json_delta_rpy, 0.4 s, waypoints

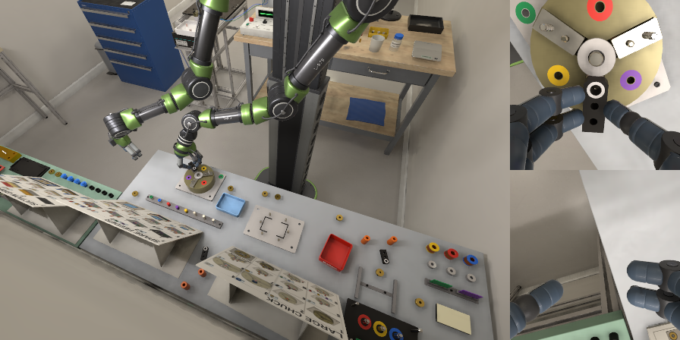R 486 -554 951, 0 0 -100, 9 100 0, 50, tips 0 -34 131, 12 33 132, -12 33 132. L 400 -264 948, 0 0 -100, 92 -40 0, 15, tips 0 16 145, 12 -17 145, -12 -16 146. Base. Camera 798 337 1808, -48 -32 -81, -50 86 -4

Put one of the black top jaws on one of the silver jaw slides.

{"right": {"position": {"x": -0.2, "y": 0.3, "z": 0.0}, "rotation": {"roll": 0.2, "pitch": -0.2, "yaw": 0.1}, "thumb": {"thumb_x": 0.0, "thumb_y": -0.5, "thumb_z": 0.3}, "index": {"index_x": 0.0, "index_y": 0.3, "index_z": 0.1}, "middle": {"middle_x": 0.0, "middle_y": 0.7, "middle_z": 0.1}}, "left": {"position": {"x": 0.1, "y": 0.2, "z": -5.0}, "rotation": {"roll": 0.1, "pitch": -0.1, "yaw": 0.7}, "grip": 0.01, "thumb": {"thumb_x": 0.0, "thumb_y": -8.5, "thumb_z": -2.9}, "index": {"index_x": 0.0, "index_y": 5.8, "index_z": -2.0}, "middle": {"middle_x": 0.0, "middle_y": 7.7, "middle_z": -2.6}}, "base": {"forward": -0.3, "left": 0.2, "turn_left": 0.0}}
